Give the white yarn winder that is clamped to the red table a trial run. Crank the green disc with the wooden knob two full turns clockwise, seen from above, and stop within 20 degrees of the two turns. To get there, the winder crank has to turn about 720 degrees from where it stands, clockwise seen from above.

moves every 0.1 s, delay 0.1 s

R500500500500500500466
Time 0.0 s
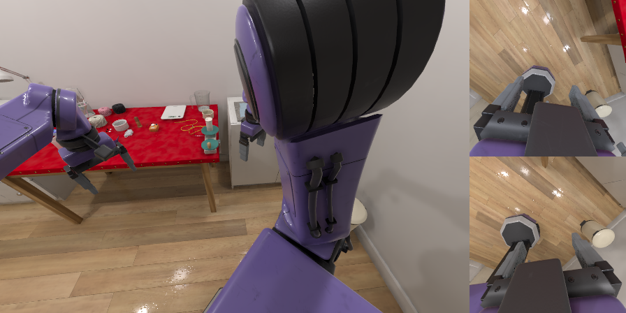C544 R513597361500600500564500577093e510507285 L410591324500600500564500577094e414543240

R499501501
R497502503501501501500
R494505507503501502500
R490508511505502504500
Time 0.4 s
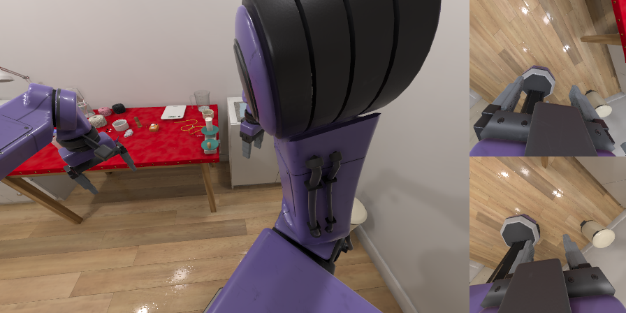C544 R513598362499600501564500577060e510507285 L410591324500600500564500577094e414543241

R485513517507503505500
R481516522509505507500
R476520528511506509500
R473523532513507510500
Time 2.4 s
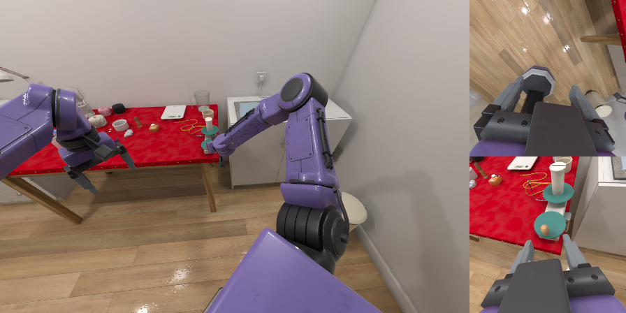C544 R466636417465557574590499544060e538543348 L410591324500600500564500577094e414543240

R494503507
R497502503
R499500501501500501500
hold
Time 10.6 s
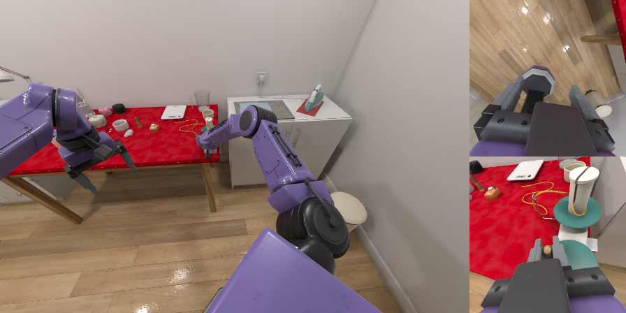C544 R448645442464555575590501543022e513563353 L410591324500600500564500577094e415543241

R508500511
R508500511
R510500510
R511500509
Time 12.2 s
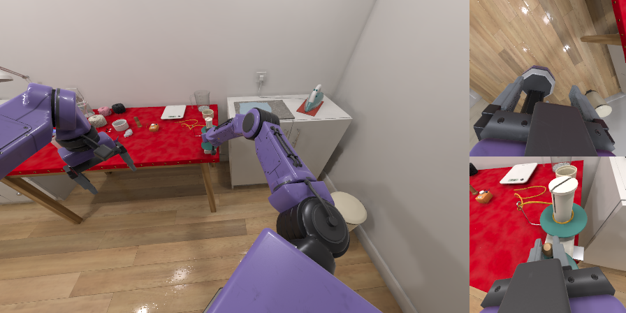C544 R455644448464555575590501543022e517565354 L410591324500600500564500577094e415543240

R508500500 L501500500
hold
hold
hold
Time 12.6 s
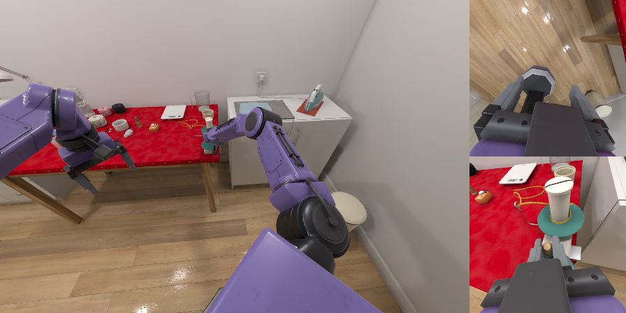C544 R456644449464555575590501543022e518565354 L410591324500600500564500577094e415543240

hold
hold
R507500500
R509500500
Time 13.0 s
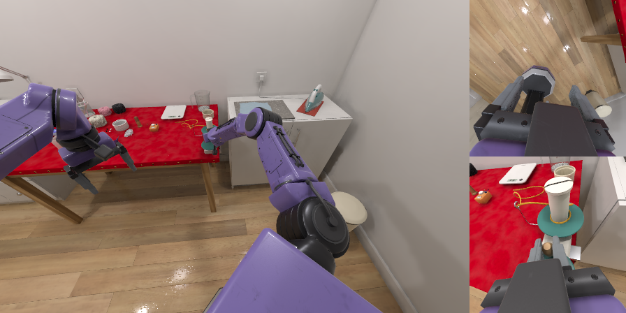C544 R456644449464555575590501543022e518565354 L410591324500600500564500577094e415543240

R511500499
R511500499 L501499499
R511501498
R510501498
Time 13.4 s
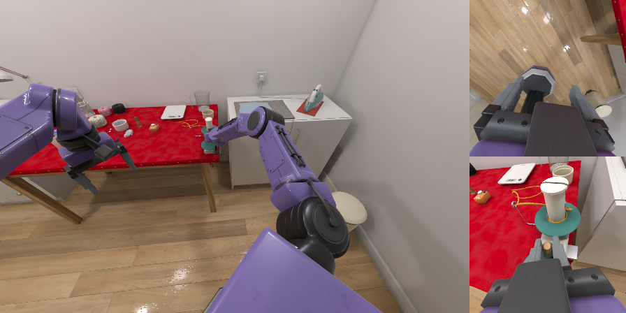C544 R458644448464555575590501543022e521564355 L410591324500600500564500577094e414543240

R510501498
R511501497
R511501497
R510501496
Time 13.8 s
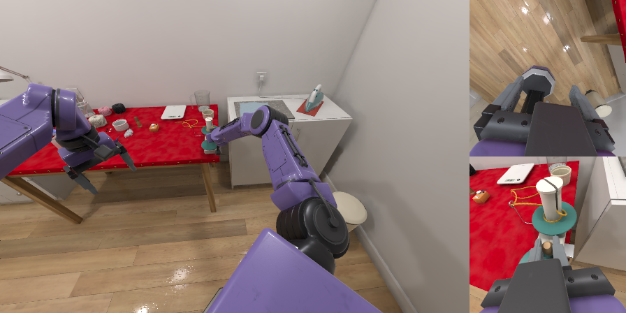C544 R461644448464554576590500543022e523564355 L410591324500600500564500577094e414543240

R509500496
R509500496
R509500495
R510501494
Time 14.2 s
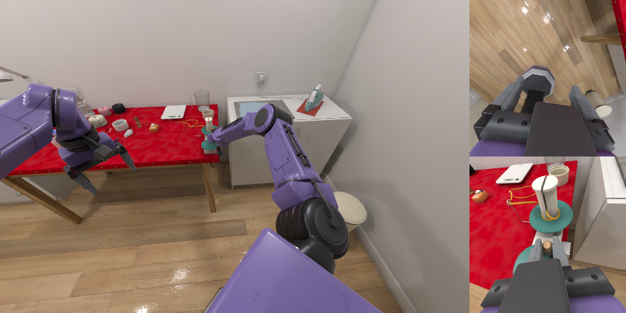C544 R463644447464555576590500543022e526563355 L410591324500600500564500577094e415543240

R509501493
R508501493
R507501493
R507501492
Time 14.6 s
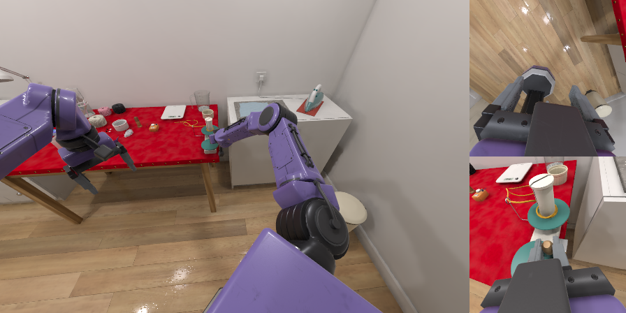C544 R465644445464554576590501543022e529562355 L410591324500600500564500577094e414543240

R507501492
R506501492
R505501492
R505501491
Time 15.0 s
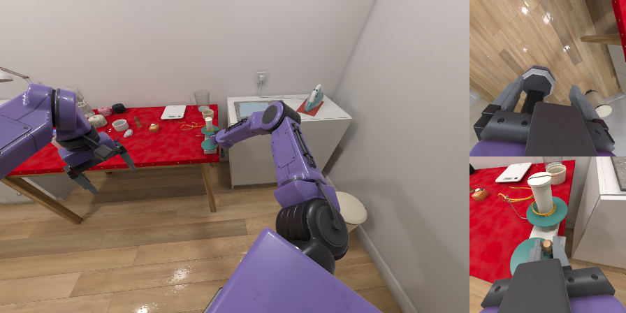C544 R466644443464554576590500543022e531561355 L410591324500600500564500577094e414543240

R504501491
R503501490
R503501490e509499500
R502501489e508499500
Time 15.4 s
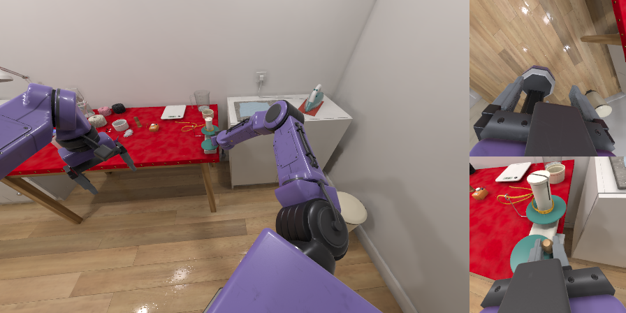C544 R468645441464554576591500542022e533560355 L410591324500600500564500577094e414543240

R501501490e508500500 L500500500
R500501491
R499501492
hold
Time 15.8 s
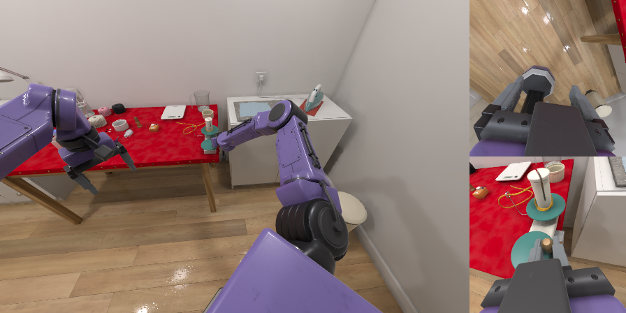C544 R468644439464554576591500542022e535560355 L410591324500600500564500577094e414543240

hold
hold
hold
hold
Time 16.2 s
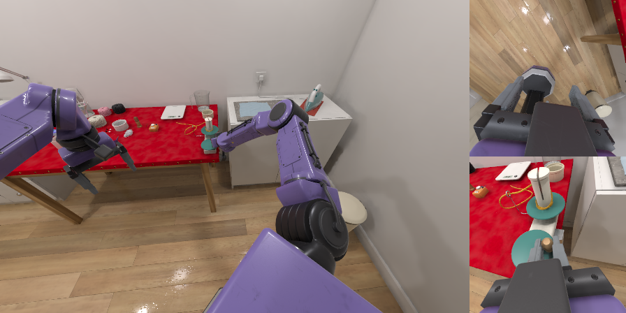C544 R468644439465554576591500542022e535560355 L410591324500600500564500577094e414543240

hold
hold
hold
hold
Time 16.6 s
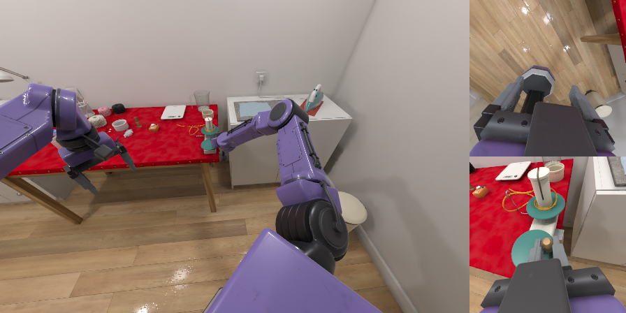C544 R468644439465554576591500542022e535560355 L410591324500600500564500577094e414543240

hold
R497500497
hold
hold
hold
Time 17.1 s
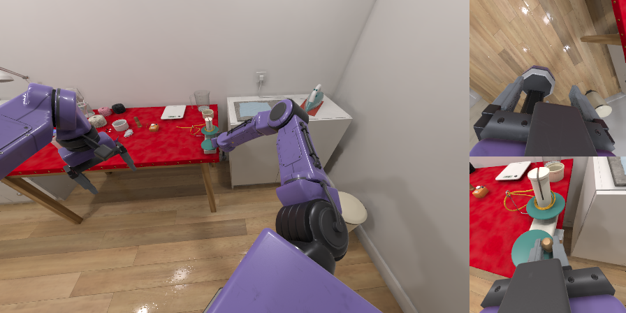C544 R468644438465554576591500542022e535560354 L410591324500600500564500577094e414543240

R497501496500499500500
R496501494
R496501492
R495501490
R494501489
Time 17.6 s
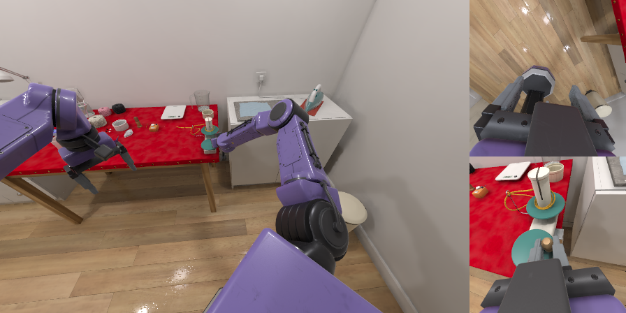C544 R468644438465554577591500541022e535559355 L410591324500600500564500577094e414543241

R493501489
R492501490
R490500490
R489500490
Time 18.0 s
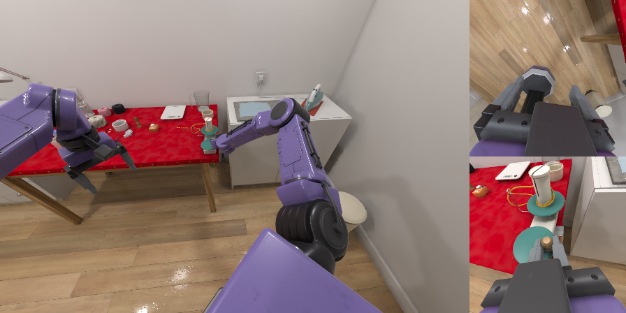C544 R468644435466554577591499541022e535558354 L410590324500600500564500577094e414543240

R487500490
R485500490
R484500491
R482500492
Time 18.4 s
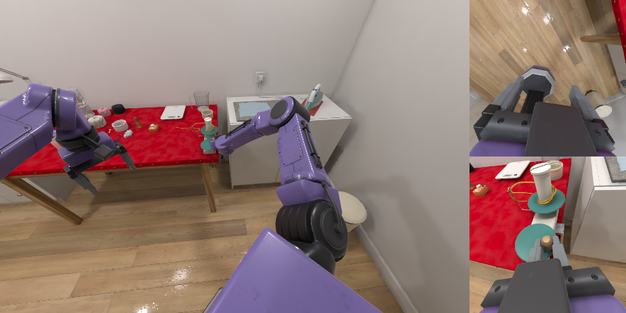C544 R467644432467555577592499540022e534557354 L410590324499600500564500577094e413543241

R481501493
R498501502500500500500
hold
hold
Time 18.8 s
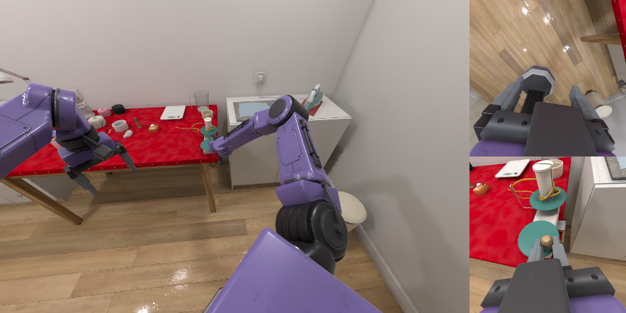C544 R467645431467555577592499540022e534557355 L410590324499600500564500577094e413543241

R500501506 L499501502
R498501504
R499501504
R499501503 L500501502
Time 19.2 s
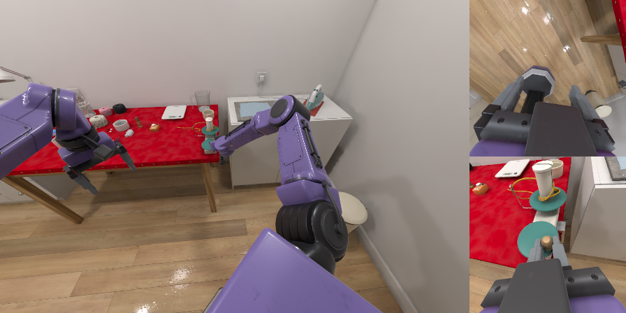C544 R468645432468555577592499539022e535557354 L410590324500600500564500577094e414543241

hold
hold
R500501502500500500508
R500501500
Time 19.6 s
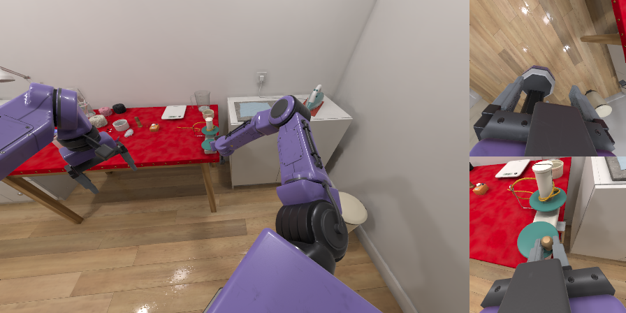C544 R468645432468555577592499540022e535557354 L410591324500600500564500577094e415543241

R500501497
R499501495
R498501493
R496501491
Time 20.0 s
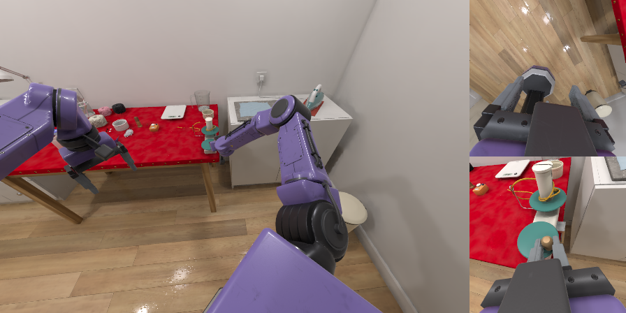C544 R468644431468554578592499539022e535556354 L410591324500600500564500577094e415543240

R495501491
R494501491
R494501492
R493501493
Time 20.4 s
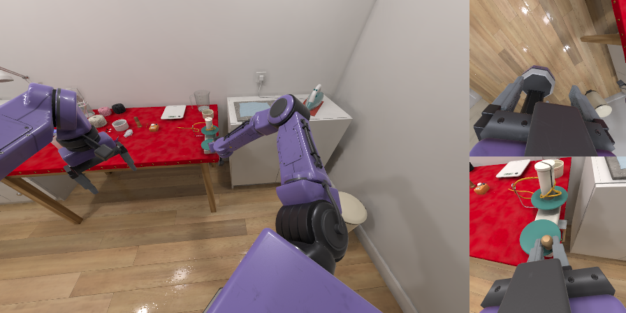C544 R467645429468554578592499539022e534556354 L410591324500600500564500577094e414543241

R492501494
R491501494
R491501495
R490500496
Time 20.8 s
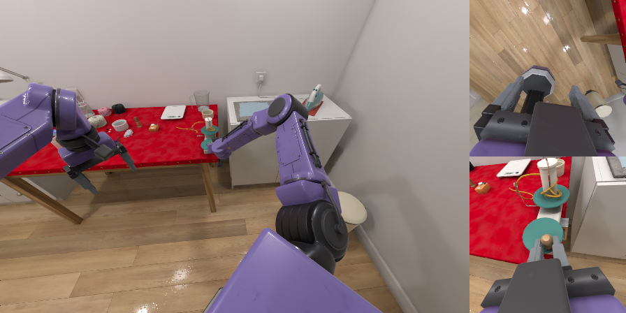C544 R465645427468555578592499538022e532555354 L410591324500600500564500577094e414543241

R490500497
R490500497
R489500498
R490500499
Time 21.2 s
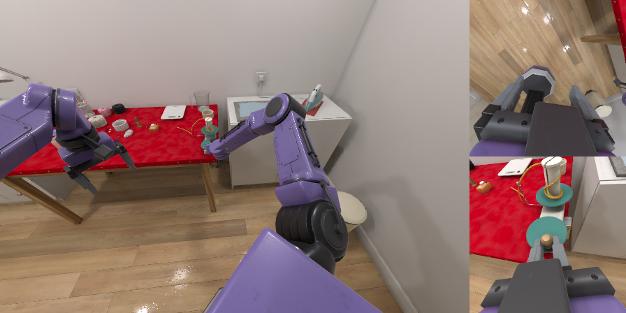C544 R463645426468555577592499539022e530555354 L410591324500600500564500577094e414543241

R491500499
R494500500
hold
R496500500
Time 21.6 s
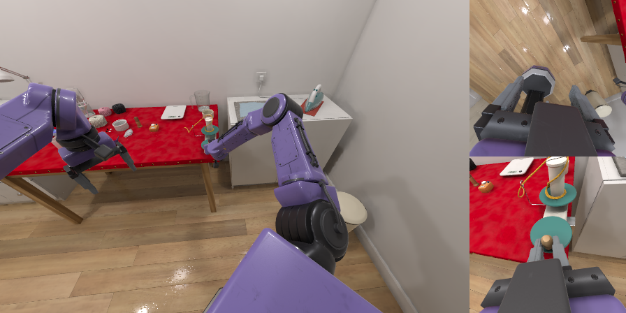C544 R461645426469555577592499538022e529555354 L410591324500600500564500577094e414543241

hold
hold
hold
hold
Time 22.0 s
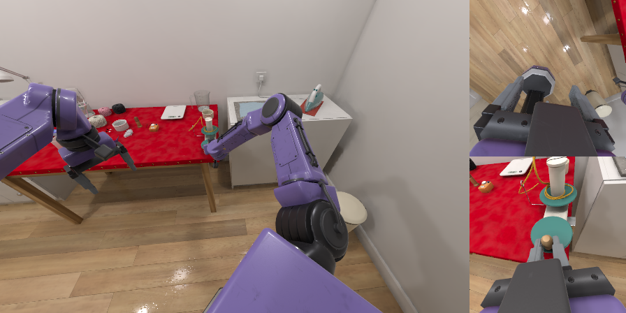C544 R461645426469555577592499538022e529555353 L410591324500600500564500577094e414543241

hold
hold
hold
hold
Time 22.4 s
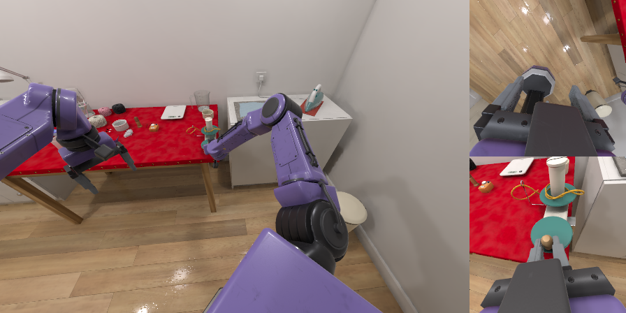C544 R461645426469555577592499538022e529555353 L410591324500600500564500577094e414543241

hold
hold
hold
hold
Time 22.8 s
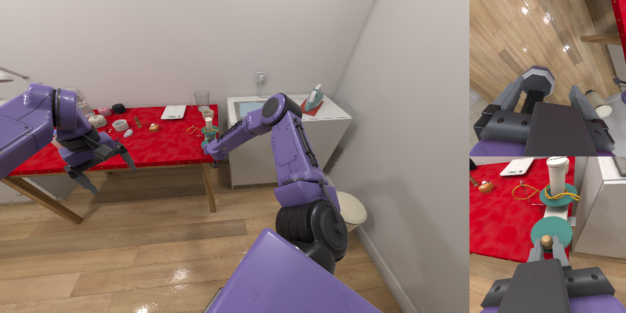C544 R461645426469555577592499538022e529555353 L410591324500600500564500577094e414543241

hold
hold
R495500501
R493500501
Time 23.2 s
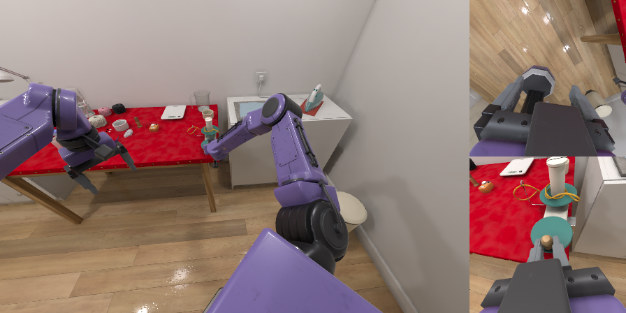C544 R461645426469555577592499538022e529555354 L410591324500600500564500577094e414543241

R490500502
R490500503
R490500503
R492500503
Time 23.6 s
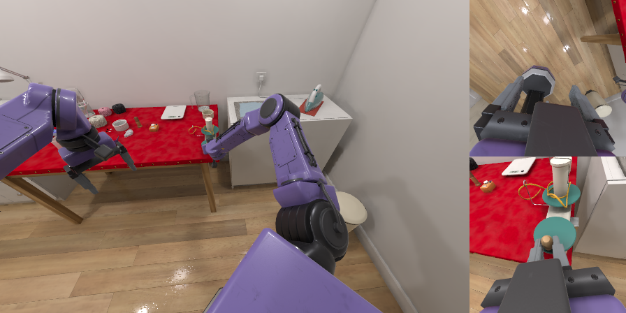C544 R458645426468555577592499539022e527555354 L410591324500600500564500577094e414543241

R491500503
R491500504
R491500504
R491500505
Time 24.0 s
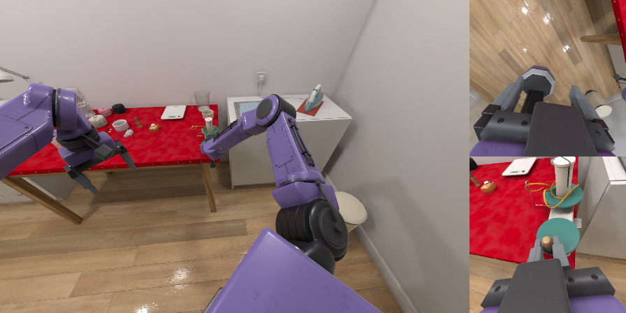C544 R456645427468555577592499539022e524556353 L410591324500600500564500577094e414543241

R492500505
R493500505
R493500506
R493500507
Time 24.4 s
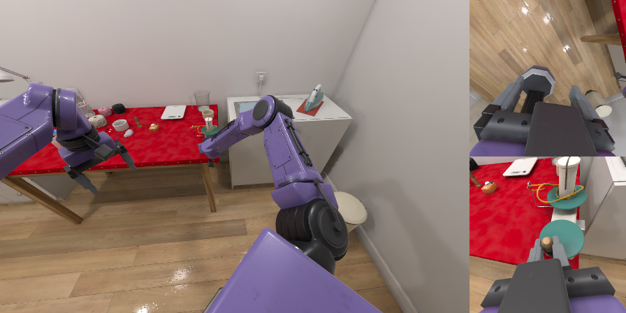C544 R454645428468555577592499539022e522557353 L410591324500600500564500577094e414543241

R494500507
R495500507
R495500507
R496500507
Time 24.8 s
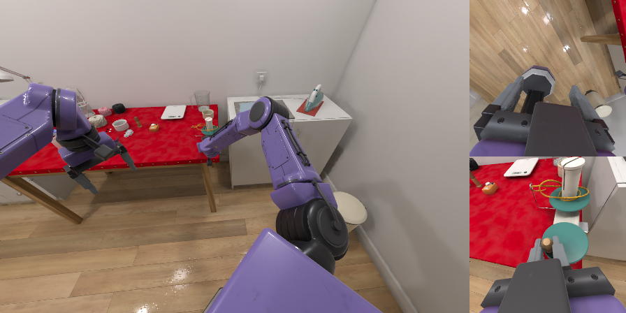C544 R452645430468555577592499539022e520557353 L410591324500600500564500577094e414543241

R495500508
R496500509
R496500509
R497500509
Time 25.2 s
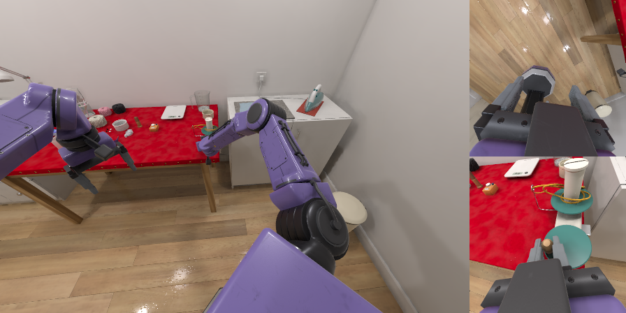C544 R450645432468555577592499540022e518558353 L410591324500600500564500577094e414543241

R498500508
R498500509
R499500510
R500500510e500507502
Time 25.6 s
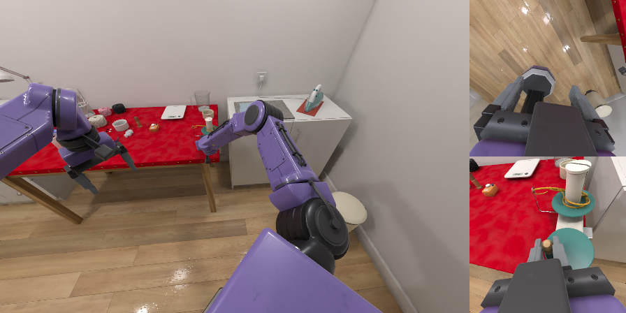C544 R449645435468555577592499539022e516560353 L410591324500600500564500577094e415543241

R500500509
R501500509
R502500509
R502500510
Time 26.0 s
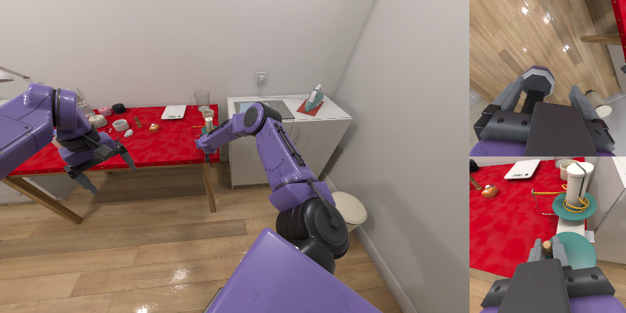C544 R449645437468555577592499539022e516561353 L410591324500600500564500577094e415543241

R502500510
R503500510
R504500510
R505500509
